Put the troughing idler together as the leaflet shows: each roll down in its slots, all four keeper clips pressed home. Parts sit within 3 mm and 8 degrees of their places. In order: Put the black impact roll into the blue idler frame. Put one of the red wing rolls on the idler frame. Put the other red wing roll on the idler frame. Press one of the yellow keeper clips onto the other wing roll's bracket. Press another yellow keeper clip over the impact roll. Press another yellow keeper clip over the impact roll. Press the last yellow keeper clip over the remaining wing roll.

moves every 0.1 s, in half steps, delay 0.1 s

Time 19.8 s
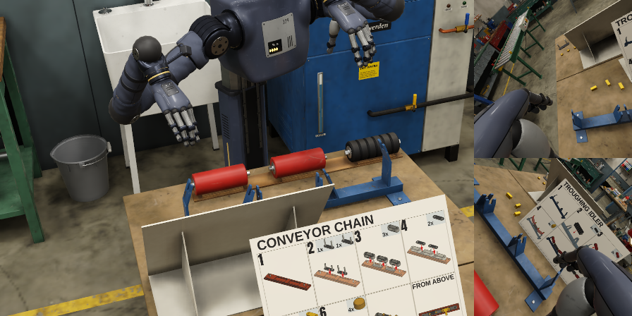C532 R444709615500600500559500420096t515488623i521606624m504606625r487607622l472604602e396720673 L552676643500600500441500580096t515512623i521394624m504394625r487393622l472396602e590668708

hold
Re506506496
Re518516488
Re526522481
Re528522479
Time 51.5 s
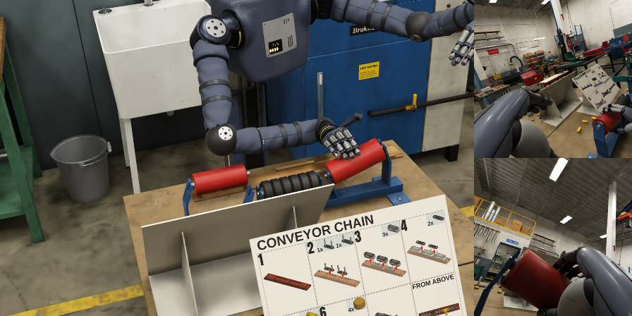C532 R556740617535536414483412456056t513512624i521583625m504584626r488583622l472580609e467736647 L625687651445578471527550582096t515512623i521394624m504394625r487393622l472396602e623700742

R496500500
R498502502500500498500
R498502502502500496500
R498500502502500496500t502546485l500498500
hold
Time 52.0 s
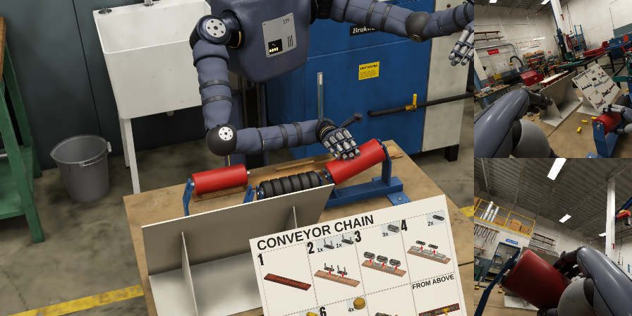C532 R556740617536536414480413455056t513512624i521583625m504584625r488584622l472581609e467736647 L625687651445578471527550582096t515512623i521394624m504394625r487393622l472396602e623700742

hold
R498504500t501525496i500487499m500494499r500497500l500499500
Rt499500500i500499500m500499500r500499500l500500501
Rt500498500i500501500m500501500r500501500l500502500
Rt500498500i500502500m500502500r500503500l500503500
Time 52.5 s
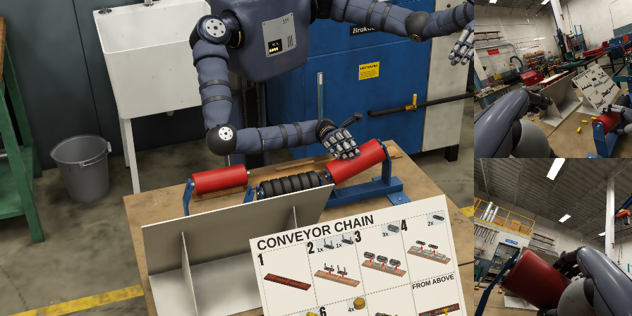C532 R556740617536536414480413456060t513510624i522585626m504585626r488585622l472582609e467737647 L624687651445578471527550582096t515512623i521394624m504394625r487393622l472396602e623700742

Rt500497500i500503500m500504500r500504500l500504500
Rt500491499i500507500m500508500r500508500l500508500
Rt501486500i499513500m500515500r500513500l500510498
Rt502490500m500510500r499509500
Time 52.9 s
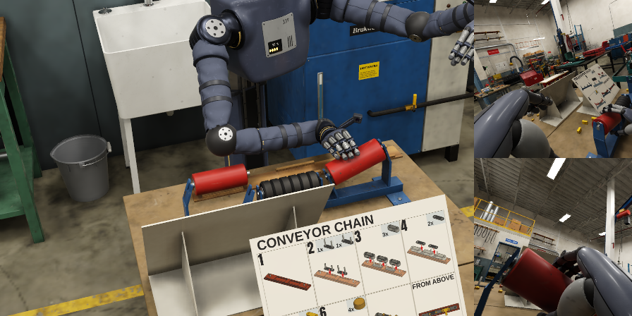C532 R556741617536536414480413455078t513501624i521594626m504595626r488594622l472591608e467737647 L624687651445578471527550582096t515512623i521394624m504394625r487393622l472396602e623700742

Rt502496500i500504499m500502499r499502499l500506498
Rt501501500i500496500m500496500
Rm500496500r500498500
Rt500501500i500498500
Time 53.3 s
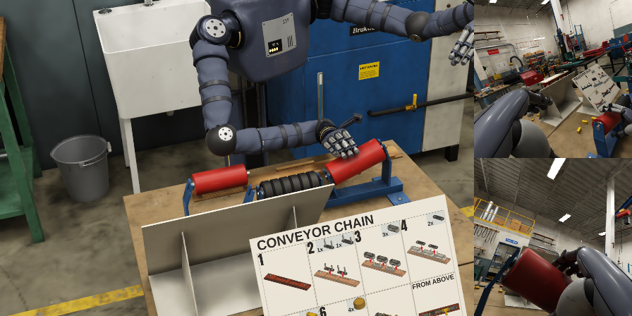C532 R556741617536536414480413455083t515497624i521595626m504596626r487596621l472596607e467737647 L624687651445578471527550582096t515512623i521394624m504394625r487393622l472396602e623700742

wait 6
R500500500
hold
hold
R494494510e492510506
R489488524e486520516
R483482536e483530524
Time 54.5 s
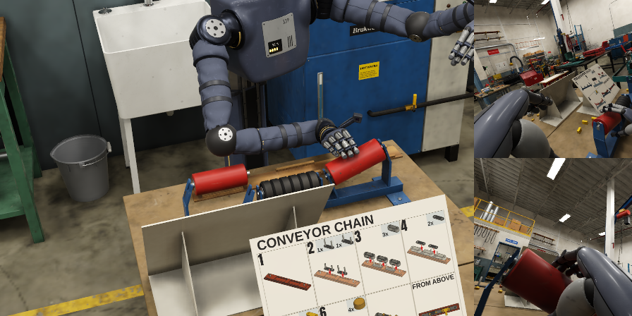C532 R556740619536536414480413455082t515498624i521595625m504595626r487596622l472596607e465739649 L625687651445578471527550582096t515512623i521394624m504394625r487393622l472396602e623700742

R479478545502498500500e479536531
R477478545506498504500e477534531
R479478537512498508500e481526526
R483482524518496510500e483520522
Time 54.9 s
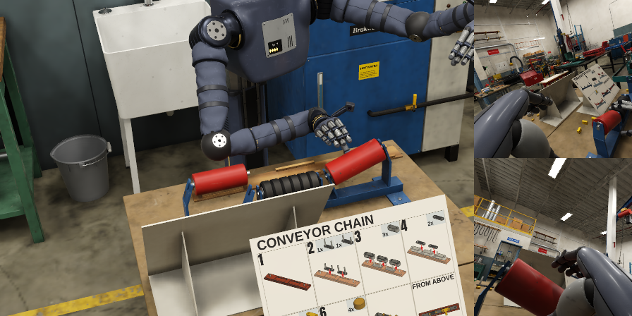C532 R551735628536540416483414452082t515498624i521595625m504595626r487596622l472596607e461746656 L624687651445578471527550582096t515512623i521394624m504394625r487393622l472396602e623700742

R486488512522494511500
R488490506524492513500
R488490504526492513500
R488490506526494513500
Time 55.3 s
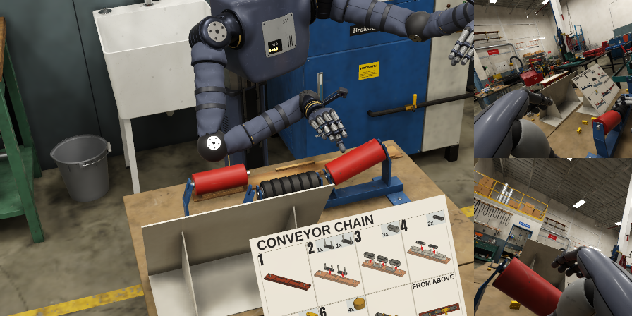C532 R548733631536558427494423436082t515498624i521595625m504595626r487596622l472596607e458746656 L624687651445578471527550582096t515512623i521394624m504394625r487393622l472396602e623700742

R488492506526494513500
R488492506526492513500
R488490504526492513500
R488490504526492515500e512486486
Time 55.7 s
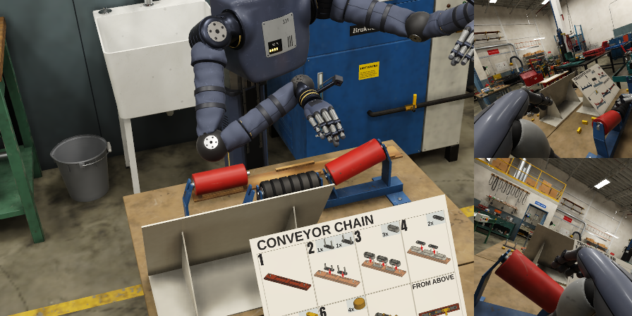C532 R545732633533575442505438422082t515498624i521595625m504595626r487596622l472596607e459745655 L624687651445578471527550582096t515512623i521394624m504394625r487393622l472396602e623700742

R490490506526492515500
R490492506524494513500
R488494506524494513500
R482494504526494513500
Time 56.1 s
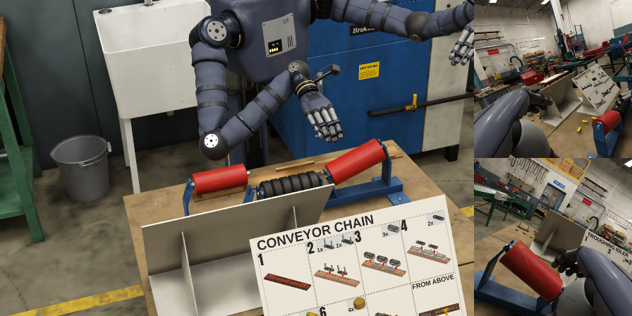C532 R543731635526588460515455412082t515498624i521595625m504595626r487596622l472596607e462743652 L624687651445578471527550582096t515512623i521394624m504394625r487393622l472396602e623700742

R474496501526494513500e502486488
R462498495524494513500e469452459
R448498489524496513500e437420437
R434500482526498515500e427430454
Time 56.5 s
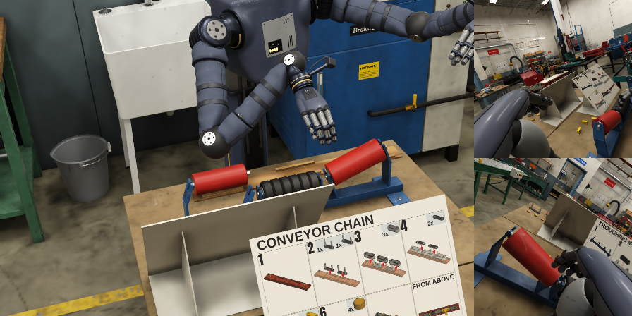C532 R536730636518596479523475406082t515498624i521595625m504595626r487596622l472596607e456733644 L625687651445578471527550582096t515512623i521394624m504394625r487393622l472396602e623700742

R425504478528498515500e421444474
R426506480528498515500e414442482
R427506478526498515500e412434490
R425506478526498515500e410430498
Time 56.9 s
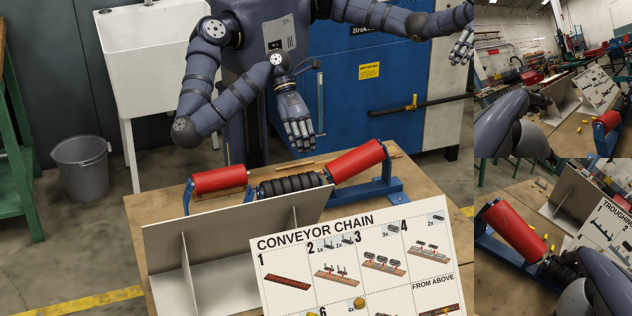C532 R519732632507600499526498403082t515498624i521595625m504595626r487596622l472596607e437720640 L624687651445578471527550582096t515512623i521394624m504394625r487393622l472396602e623700742

R423508478526498515500e410426506
R424510482524498513500e414430514
R424514486522498511500
R420518496518500510500
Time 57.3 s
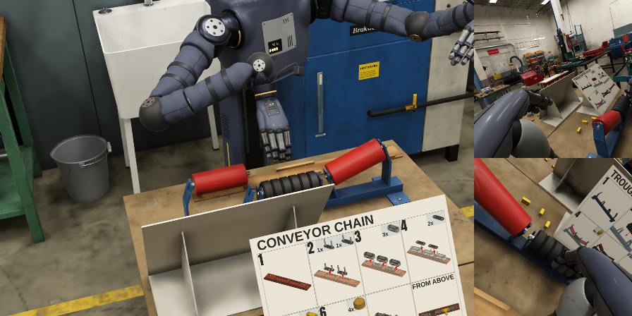C532 R502734628496598518527519405082t515498624i521595625m504595626r487596622l472596607e418706644 L624687651445578471527550582096t515512623i521394624m504394625r487393622l472396602e623700742

R418522506512500506500
R418526512506500502500
R418526514506500502500
R424524512
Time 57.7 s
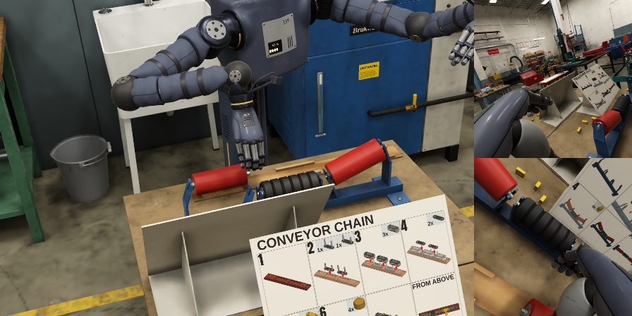C532 R484739630493596527526528407082t515498624i521595625m504595626r487596622l472596607e399690656 L624687651445578471527550582096t515512623i521394624m504394625r487393622l472396602e623700742

R432522508504500502500
R444518503
R456516499
R466512495
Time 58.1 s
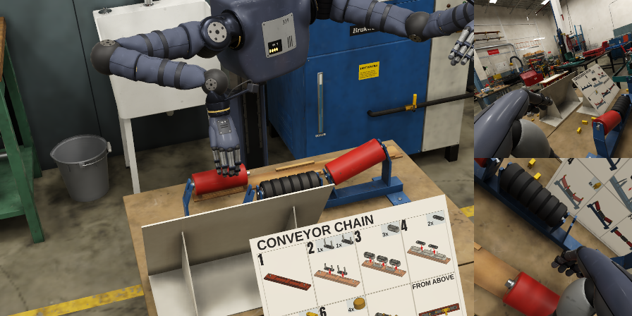C532 R470744631491595529526531408082t515498624i521595625m504595626r487596622l472596607e392672667 L624687651445578471527550582096t515512623i521394624m504394625r487393622l472396602e623700742

R474510495
R486506496
R496502500
hold
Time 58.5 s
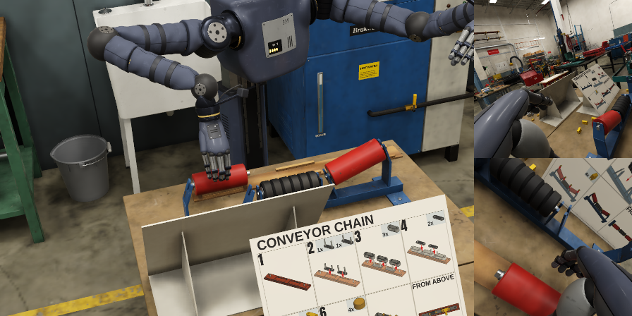C532 R465746631492595529526530408082t515498624i521595625m504595626r487596622l472596607e391668669 L624687651445578471527550582096t515512623i521394624m504394625r487393622l472396602e623700742

R500500500
hold
R500510504
R500522508
R496536512
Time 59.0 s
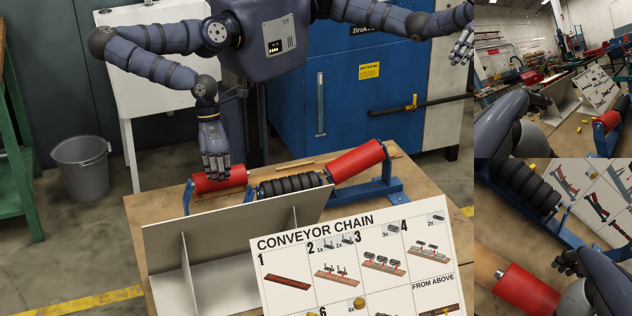C532 R465747631491595529526531408082t515498624i521595625m504595626r487596622l472596607e391668669 L624687651445578471527550582096t515512623i521394624m504394625r487393622l472396602e623700742

R494546514
R496546516
R496542514
R498532510
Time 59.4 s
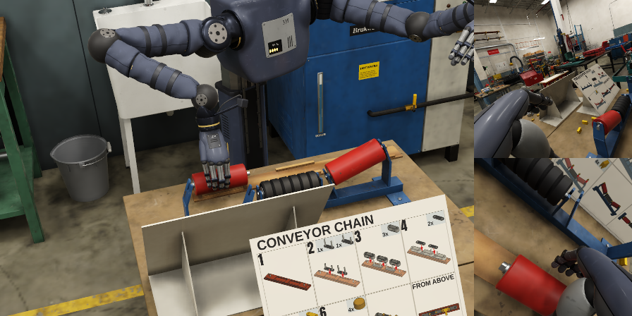C532 R464757634492595529526531408082t515498624i521595625m504595626r487596622l472596607e392670667 L624687651445578471527550582096t515512623i521394624m504394625r487393622l472396602e623700742

R498524508
R500512504
R500504502
hold
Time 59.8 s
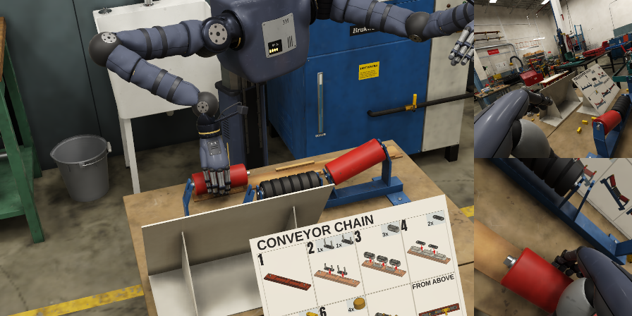C532 R464761636492595529526531408082t515498624i521595625m504595626r487596622l472596607e392671666 L624687651445578471527550582096t515512623i521394624m504394625r487393622l472396602e623700742

hold
Rt500503500i500497500m500498500r500498500l500498501
Rt500506500i500495500m500495500r500496500l500495502
Rt500506500i500495500r500496500
Rt500506500i500495500m500495500r500495500l500496502
Rt500505500i500495500m500495500r500495500l500495501
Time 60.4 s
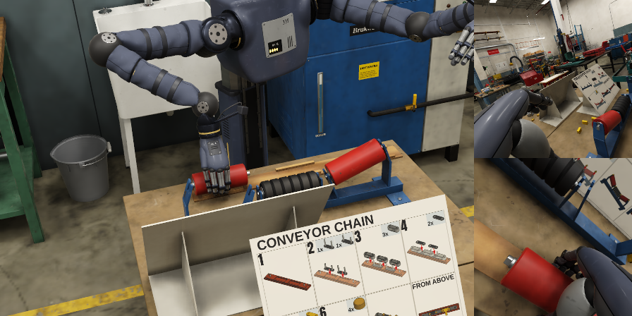C532 R464761636492595529526531408071t515504624i521590625m504591626r487592622l472591608e392671666 L624687651445578471527550582096t515512623i521394624m504394625r487393622l472396602e623700742

Rt500505500i500495500m500495500r500495500l500495501
Rt500505500i500495500m500495500r500495500l500498500
Rt500505500i500499500m500500499r500495500l499503499
Rt500505500i500501500m500501500r500495500l499507498
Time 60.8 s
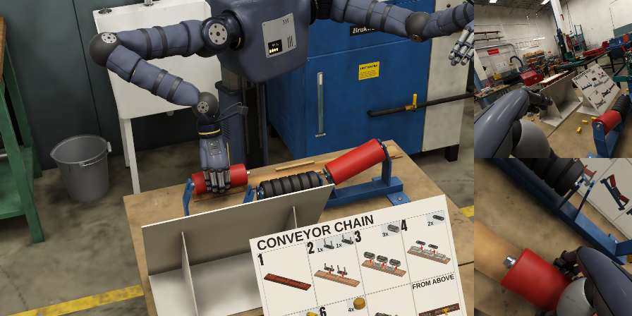C532 R464761635492595529526530408061t515509624i521585625m504585626r488586622l474583611e392671666 L624687651445578471527550582096t515512623i521394624m504394625r487393622l472396602e623700742

Rt501513499i500493500m500496499r500499500
Rt502530495i500482499m500490499r500496500l499504499
Rt504544487i499474496m500486497r500494499
Rt504544487m500487498r500493499
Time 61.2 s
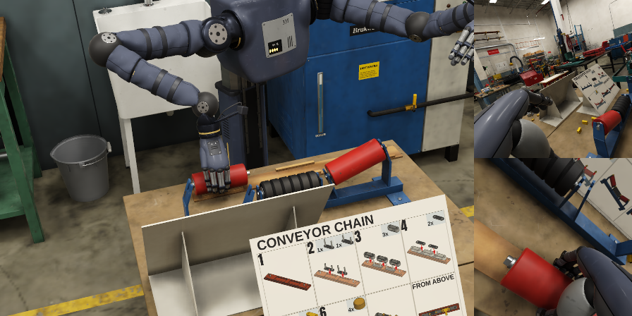C532 R464761636492595529526531408056t515513624i521584625m504585625r487585621l472589609e392671666 L624687651445578471527550582096t515512623i521394624m504394625r487393622l472396602e623700742

Rt504545486i499473496m501485498
Rr501493500
Ri500473495
Rm500485497
hold
R500492502
R500482502498500500500
R502466502494500498500
